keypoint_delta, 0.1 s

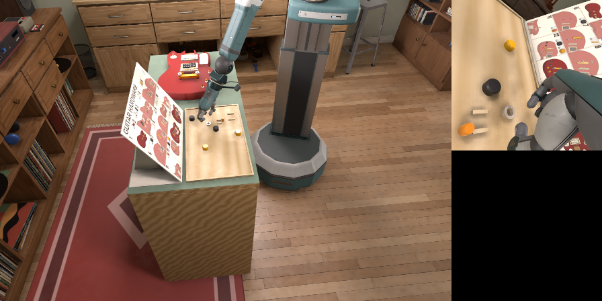R -103 834 1003, -13 99 9, -60 0 -80, 17, tips 17 25 106, 17 69 107, 6 44 75. Base. Camera 1728, -2 72 69, 100 2 0

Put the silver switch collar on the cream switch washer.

R504515491500499500501499499t500500500i500500500m500500500
